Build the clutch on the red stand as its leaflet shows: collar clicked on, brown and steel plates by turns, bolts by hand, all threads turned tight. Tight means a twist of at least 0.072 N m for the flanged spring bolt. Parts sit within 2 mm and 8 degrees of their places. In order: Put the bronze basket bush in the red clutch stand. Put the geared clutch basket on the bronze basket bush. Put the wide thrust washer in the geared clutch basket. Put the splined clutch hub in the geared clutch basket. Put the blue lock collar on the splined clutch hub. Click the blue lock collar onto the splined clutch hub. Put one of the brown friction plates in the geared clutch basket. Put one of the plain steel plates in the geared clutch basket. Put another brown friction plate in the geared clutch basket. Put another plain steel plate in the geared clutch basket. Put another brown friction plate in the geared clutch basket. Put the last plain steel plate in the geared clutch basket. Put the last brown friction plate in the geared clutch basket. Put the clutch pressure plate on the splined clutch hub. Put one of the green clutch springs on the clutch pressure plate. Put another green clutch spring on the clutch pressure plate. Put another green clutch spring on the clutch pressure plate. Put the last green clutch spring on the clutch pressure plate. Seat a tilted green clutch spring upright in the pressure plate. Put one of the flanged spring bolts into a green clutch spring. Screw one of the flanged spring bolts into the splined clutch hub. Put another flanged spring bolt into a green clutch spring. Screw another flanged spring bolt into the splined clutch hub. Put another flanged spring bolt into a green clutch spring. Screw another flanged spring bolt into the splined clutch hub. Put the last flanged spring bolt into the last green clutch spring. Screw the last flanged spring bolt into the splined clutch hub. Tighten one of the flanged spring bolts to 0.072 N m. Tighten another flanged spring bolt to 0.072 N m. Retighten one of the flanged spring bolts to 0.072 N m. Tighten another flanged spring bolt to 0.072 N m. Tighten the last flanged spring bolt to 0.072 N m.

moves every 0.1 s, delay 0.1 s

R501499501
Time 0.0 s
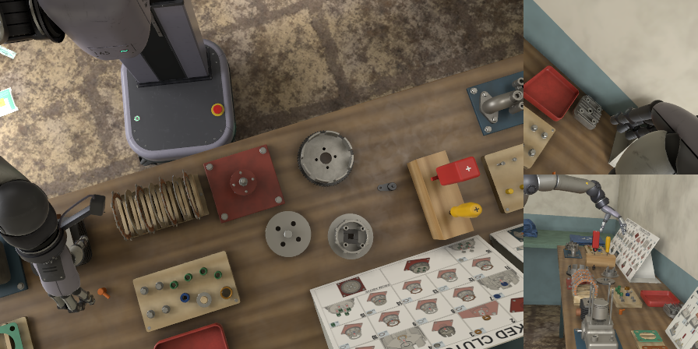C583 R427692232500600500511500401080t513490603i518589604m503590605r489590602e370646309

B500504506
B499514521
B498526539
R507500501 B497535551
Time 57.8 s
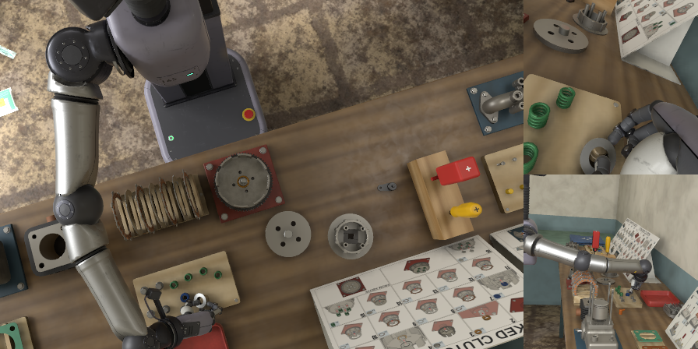C583 R466773208501594533599504485007t514526591i515553591m505537557r492533551e410725260

hold
hold
R501501501496500499500m500500501e493507501
R502502501492499499500r500500501
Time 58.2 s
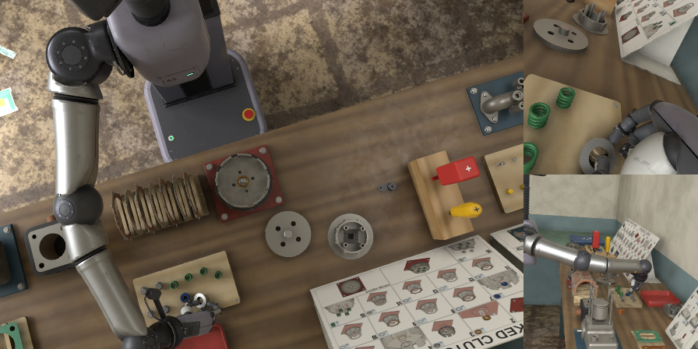C583 R466773208501594533599504485007t514526591i515554591m505537562r492533555e410725260

R500502500489499498500
R499502499487499497500
R498502498488499497500
R497502497488499498500
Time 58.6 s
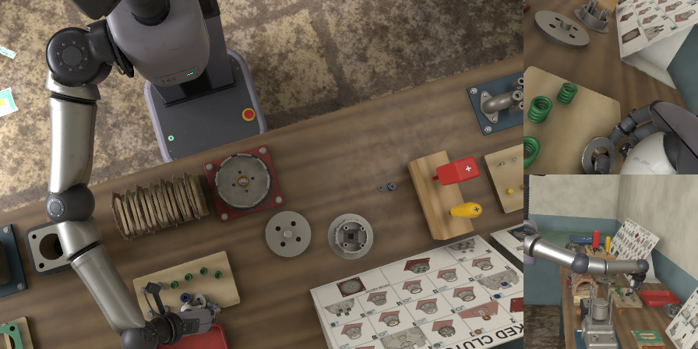C583 R466773207503597523599500486007t515526590i515554591m505537562r492533556e405727261

R496502497490500498500
R496501497491500498500
R496501497492499498500t499498501
R496501496492499498500
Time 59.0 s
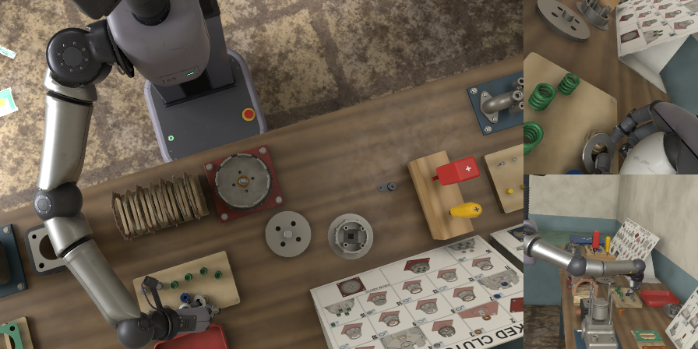C583 R465773206506599511599496487005t515527590i515554591m505537562r492533556e398728263

R496501496492499498500t499497502
R496501497492500499500
R497501498
Rt499497502
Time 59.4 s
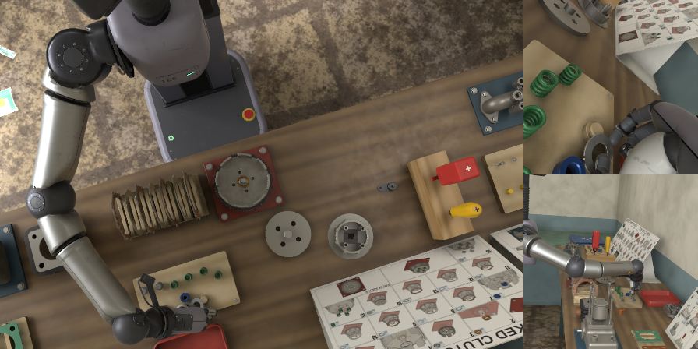C583 R464773204508600501599492488006t515526590i515554591m505537562r492533556e395728264

hold
hold
R498501499
R497502498
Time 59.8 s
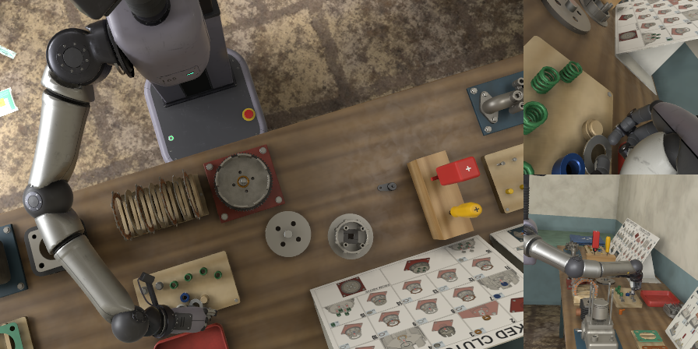C583 R463773204508600499599492489006t515526590i515554591m505537562r492533556e394728264

R496501497
R496501497t499497501
R497501498
Rt500499500
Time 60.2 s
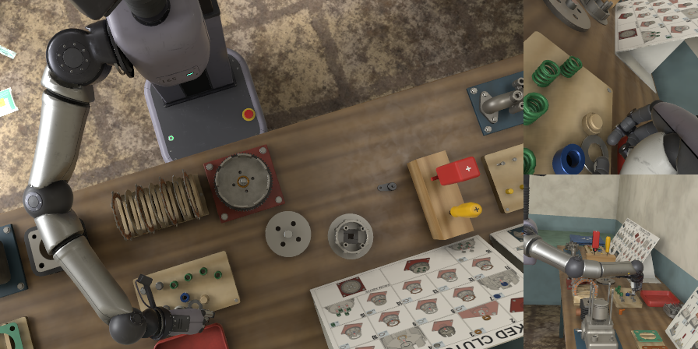C583 R462774203508600499599492488008t514525591i515554591m505537562r492533556e394728264

hold
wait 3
R500494502500499501500t499490502i499509500
R499488504500499502500t498485501i498513500
R497483506500499505500t498485501i498511500
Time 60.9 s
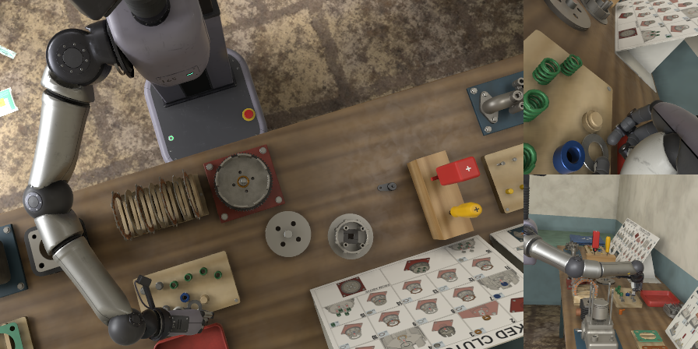C583 R462774202508600499599492489010t514523591i515555592m505537562r492533556e394728264

R496482509501499507500t499494499e496491499
R497486508501499507500t500500499
hold
hold
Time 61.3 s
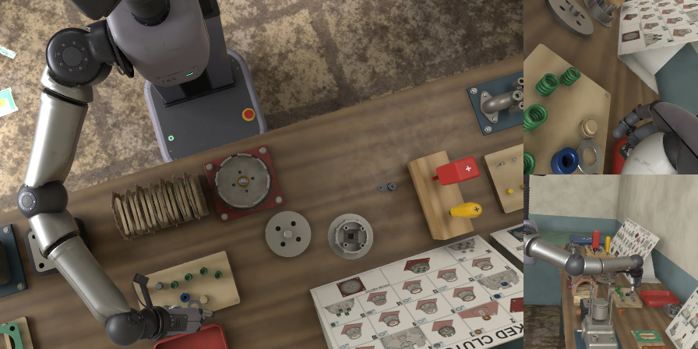C583 R460768205501600500600499490028t513511591i513566592m505537562r492533556e393725264

R501499501
hold
hold
R502510501
R502520500
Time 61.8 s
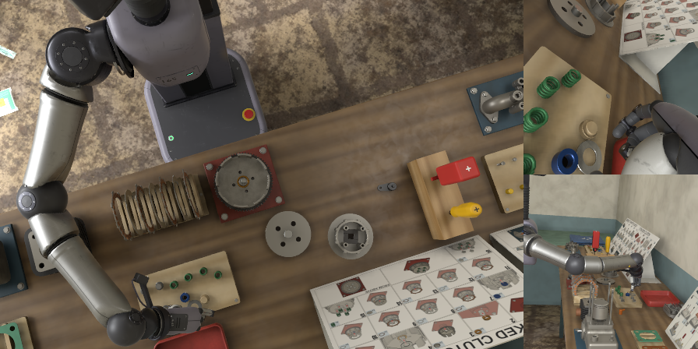C583 R460768205500600500600500490026t513512591i513566592m505537562r492533556e393725264

R502522501
R502516500
R501508501
hold
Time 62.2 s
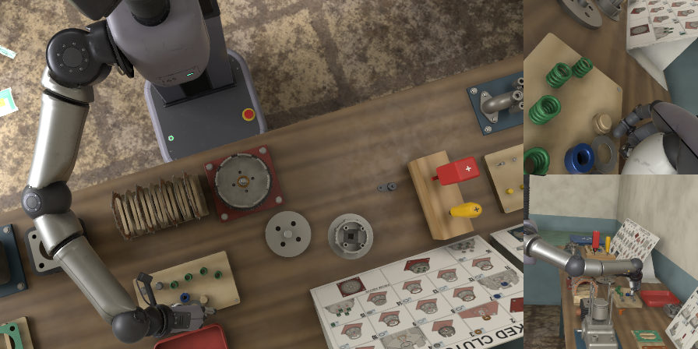C583 R461774205500600500600500490026t513512591i513566591m505537562r492533556e394727264

hold
Rt501505499i500496500
Rt501505500
Ri501495500
Ri500495500
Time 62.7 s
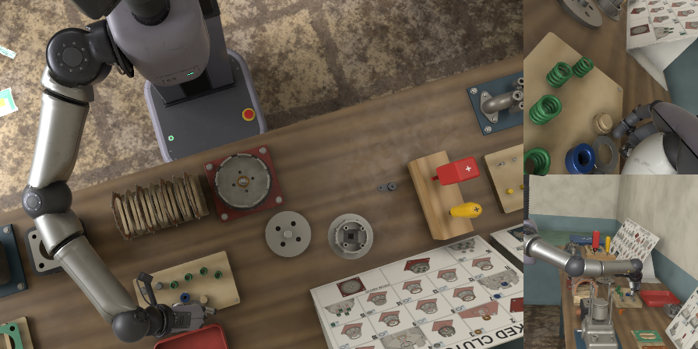C583 R461775205500600500600500490022t513515590i513564591m505537562r492533556e394727264

hold
Rt500501500i500496501
Rt500502500i500496501
Rt500503500i500496501
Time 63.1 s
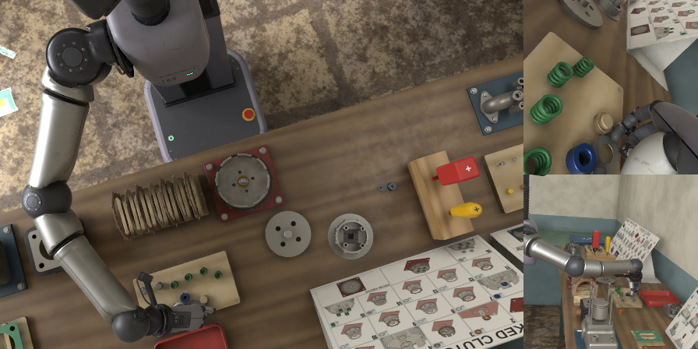C583 R461775205500600500600500490018t514517590i514559591m505537562r492533556e394727264

Ri500498500
Rt500502499r500500499
Rt501504499i501497499m500500497r500500498
Rr500500497
Ri501495499
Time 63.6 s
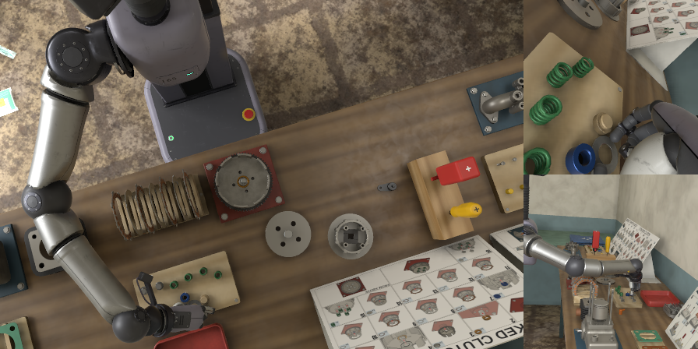C583 R461774205500600500600500490016t513518591i514558591m505537562r492533555e394727264

Rm500500497r500500498
Rr500500498
hold
Rm500500497r500500498
R500499501
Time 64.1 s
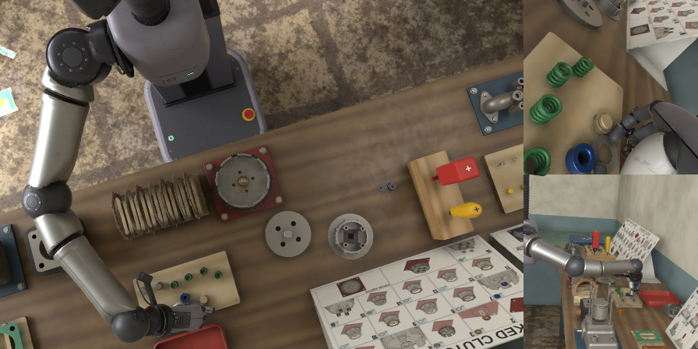C583 R461774205500600500600500490016t514519591i515558591m505537557r492534551e394727264

R500496501
R500492501m500501499r500501498
R501488501
R501486501
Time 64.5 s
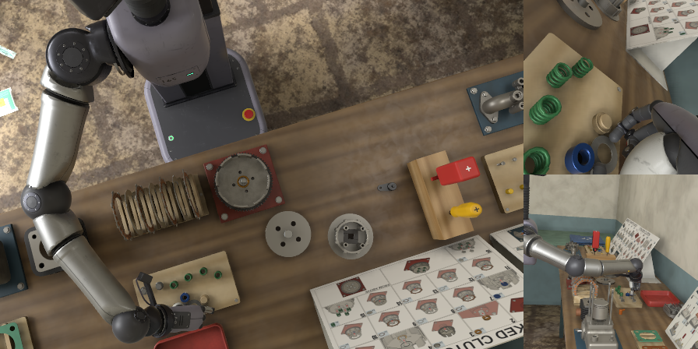C583 R460774205500600500600500490016t514519591i515558592m505537555r492534550e394727264

R501487501
R500490501t500504498r499501499
hold
R501496501
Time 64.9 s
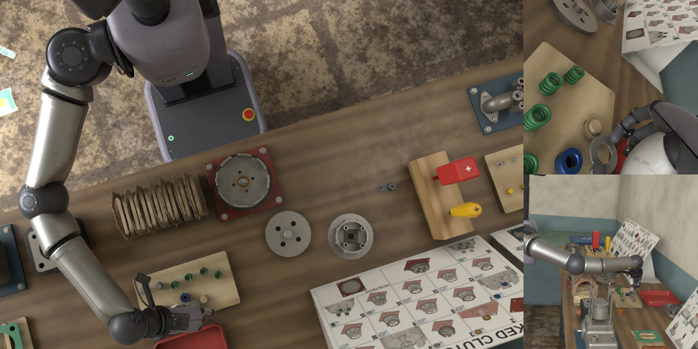C583 R460770205500600500600500490016t514519591i514558592m505538554r492535548e393725264

R501498501
hold
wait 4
R500500500
hold
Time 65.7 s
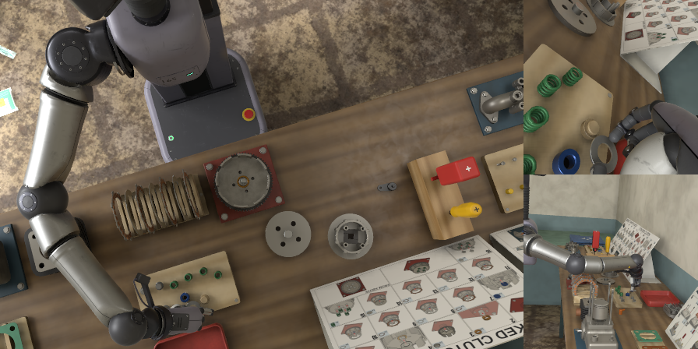C583 R460769205500600500600500490016t514519591i514558592m505538554r491535548e393724263

hold
hold
R501489502e499499500
R501479502e499496499
R501470501
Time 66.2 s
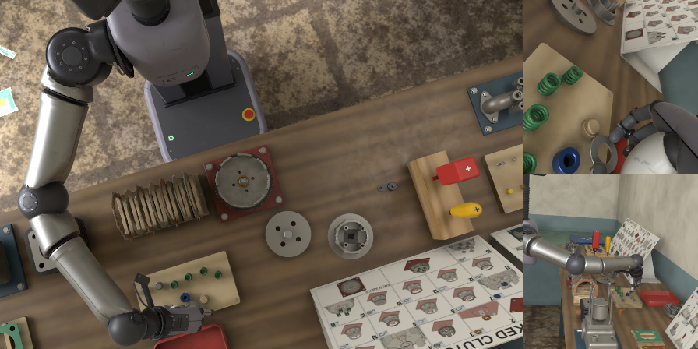C583 R460769204500600500600500490016t514519591i514558592m505538554r491535548e393725263

R500468501
R500476501
hold
hold
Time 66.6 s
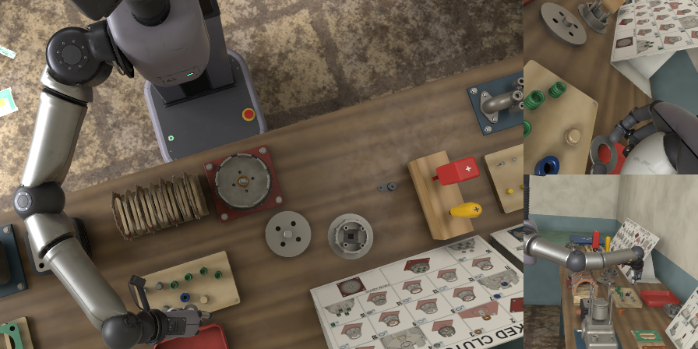C583 R460759204500600500600500490016t514519591i514558592m505538554r491535548e393721263

R501498501
hold
hold
hold
B499500500
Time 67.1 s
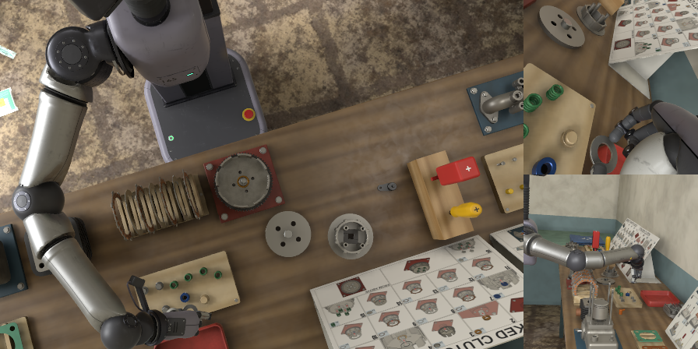C583 R460758204500600500600500490016t514519591i514558592m505538554r491535548e393721263

B490500500
B475500500
B462500500
B459499499
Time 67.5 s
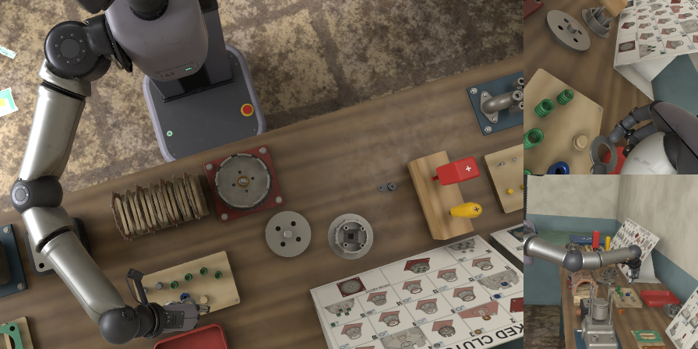C583 R459759210499600501600501490016t514519591i514558592m505538554r491535548e391721267

B466499499
B481500500
hold
hold
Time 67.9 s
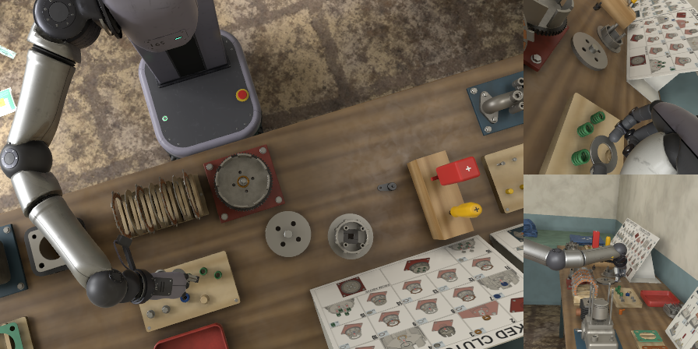C583 R454757224500600500599500490016t514519591i514558592m505538554r491535548e387721281

hold
hold
hold
hold
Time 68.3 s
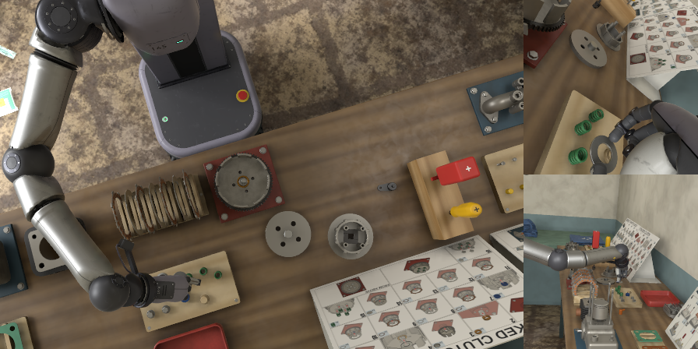C583 R454758222500600500600500490016t514519591i514558592m505538554r491535548e387721280

hold
R511494517500502500500
R522488535500504500500
R530485548500505500500
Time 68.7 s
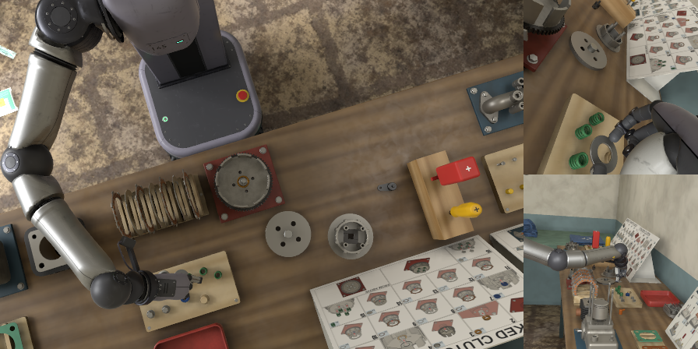C583 R456757225499600500599501489016t514519591i514558592m505538554r491535548e386721281

R533486553500505500500e487497505
R534491553500505500500e493500503
R535495553500505499500
R535498553500506499500
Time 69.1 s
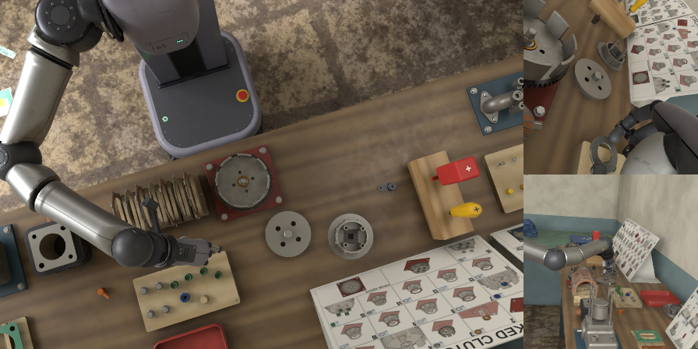C583 R467753242499600499598501483016t514519591i514558592m505538554r491535548e382719282

R535499553501506499500
R534501553501506500500e512499495
R534503553501505500500e516503494
R534505553500505500500e521505493
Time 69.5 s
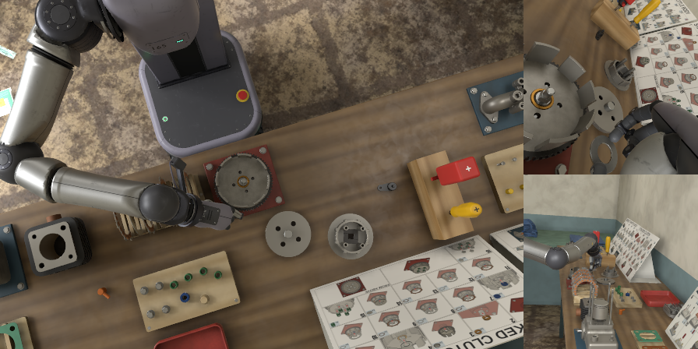C583 R478753260500600500597500476016t514519591i514558592m505538554r491535548e383718282

R532506550500505499500e525504493
R523505536t499503499e518504495
hold
hold
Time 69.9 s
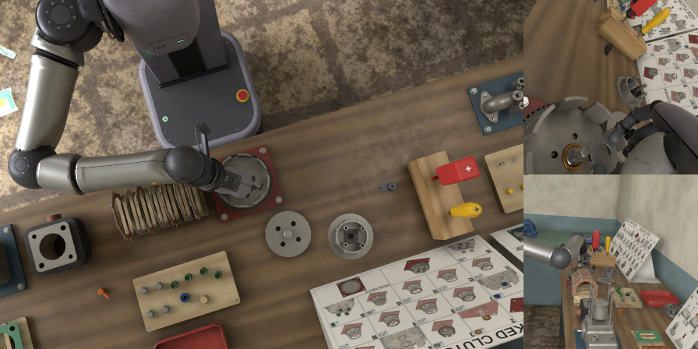C583 R488755275500600500596500471016t514519591i514558592m505538554r491535548e390720279

hold
hold
R501508502
R501516502500501499500
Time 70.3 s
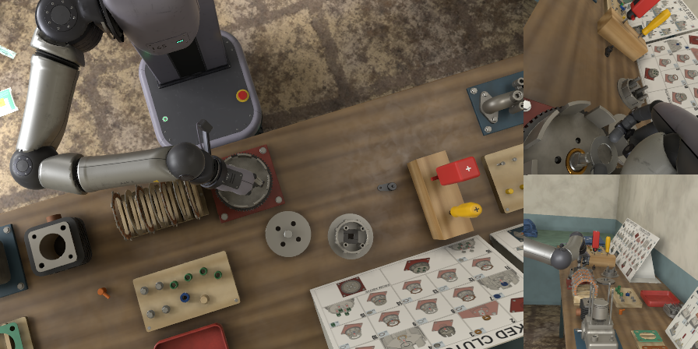C583 R488755276500600500596500471016t513519591i514558592m505538554r491535548e391720279

R501521502
R500520501
R500516501
R500513501
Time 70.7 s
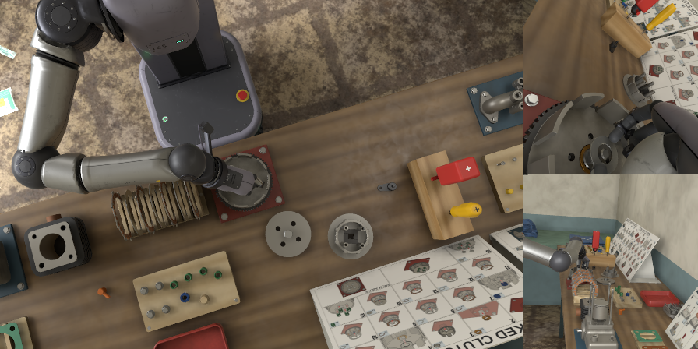C583 R488762277501600500595499470016t513519591i514558592m505538554r491535548e391723280

R501509501
R501508501
hold
hold
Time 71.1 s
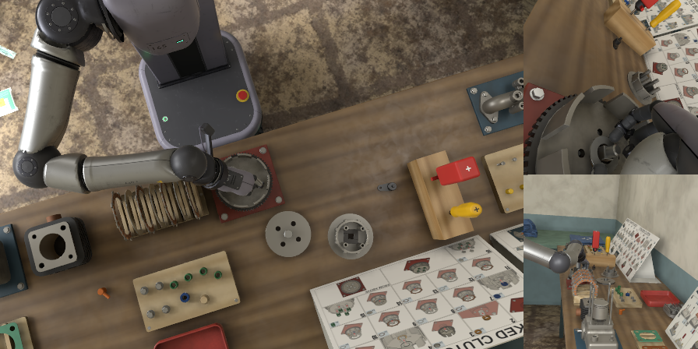C583 R488766276501600500595499470016t513519591i514558592m505538554r491535548e390724280

hold
hold
Rt500502500i500497499
Rt501500500i500499500
Rt500498500i500502500
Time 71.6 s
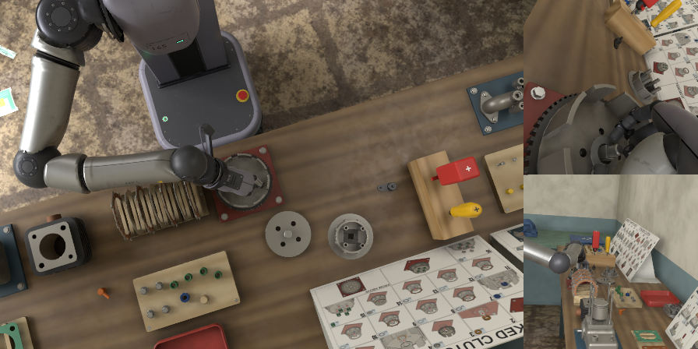C583 R488766276501600500595499470016t513519591i514558592m505538554r491535548e390724280

Rt500497500i500503500
Rt499495500i500505500
Ri499505500m500499503r500499503
Rt500498499m500499506r501498505
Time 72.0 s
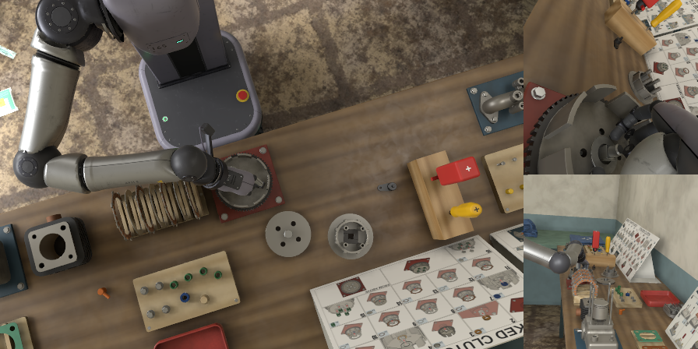C583 R488766277501600500595499470022t513515591i514562592m505538554r491535548e390725280

Rm500499506r501498505
R500492500m500500505r500499505e501499500
R500479501m500500502r500500503e501494499
R501466501m500500502e502487497
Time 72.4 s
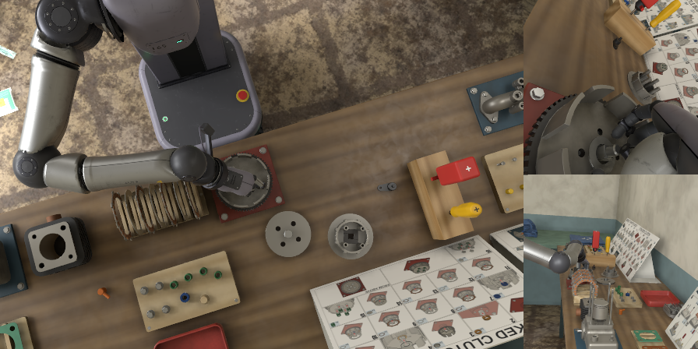C583 R488765276501600500595499470024t513514590i513564592m505537561r492533554e390724280

R501458501e504481496
R501464501e502484497
R500477501r500500501
hold
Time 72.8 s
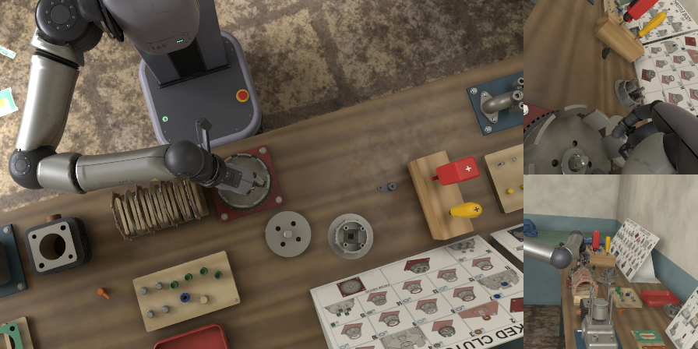C583 R488752277501600500595499470024t513514590i513564592m505536562r492534555e391719279

hold
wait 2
Rt500499503i500503504m500500504
Rt501493510i501511511m499504519
Rt501484513i502519512m499523536
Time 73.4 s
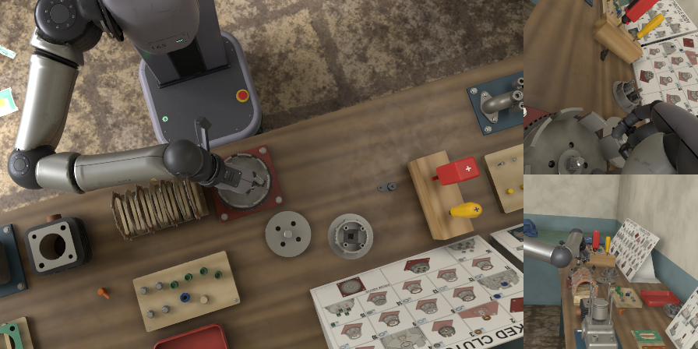C583 R488751277501600500595499470024t513514591i513565593m505536563r492534556e391718279

Rt500478510i504520508m499544538
Ri505511503m500548525
Ri505505500m502533508
Rt499496499i503502500m501517500
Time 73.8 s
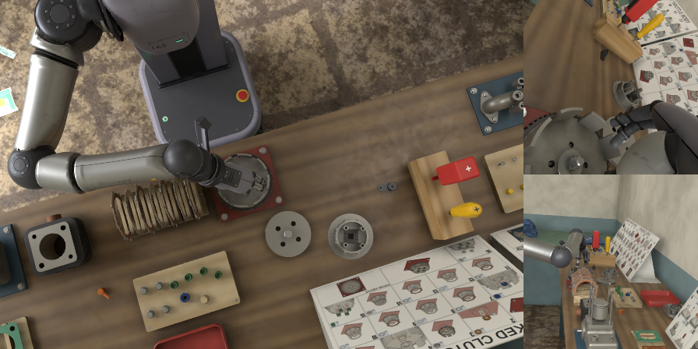C583 R488751277501600500595499470074t514493604i517588605m504573605r492534556e391718279

hold
hold
R501494501t500503501i500498501m500498500
R501490501t500504501r500500499
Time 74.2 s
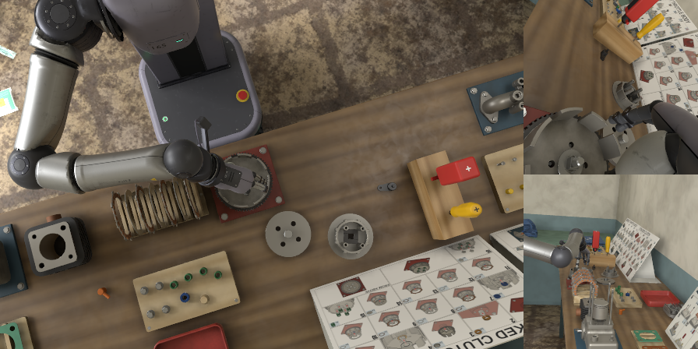C583 R488751277501600500595499470080t513490603i520588605m505589605r492534556e391718279

R501490501t500503501m500497500r500501500
R501494501t500504501i500498500m500497500r500500499
Rt500499500i501500500m500499500r500500501
Rt500499500
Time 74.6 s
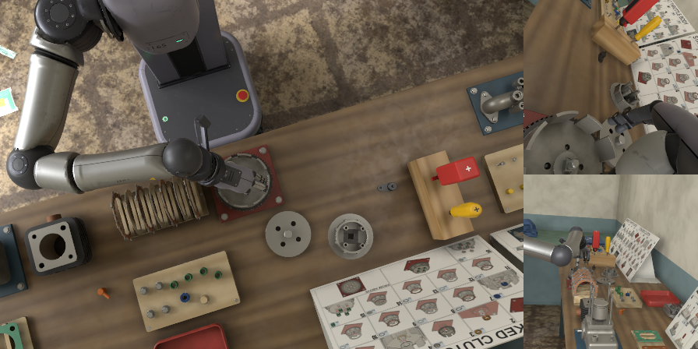C583 R488748277501600500595499470080t513493604i519585606m505586605r492534555e391717279

hold
hold
B504502500
Rr500500499 B514508500
B528516500
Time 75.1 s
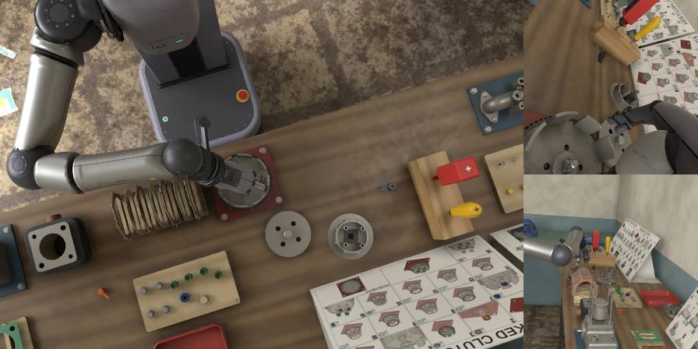C583 R488748276501600500595499470080t513492604i520586605m505586605r492534556e392717278

B539522501
B544524501
B541523501
B531518501
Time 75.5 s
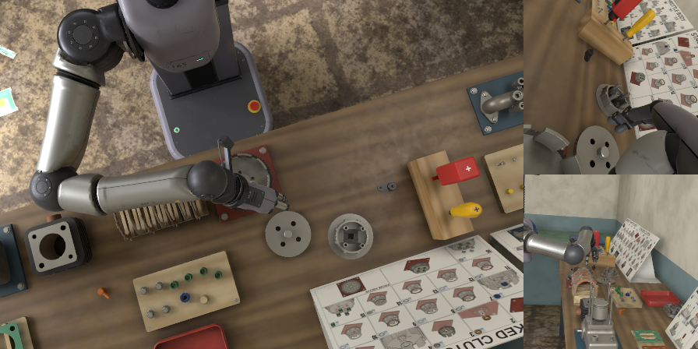C583 R502749264501600500595499470080t513492604i520586605m505586605r492534555e405717267

B516509500
hold
hold
hold
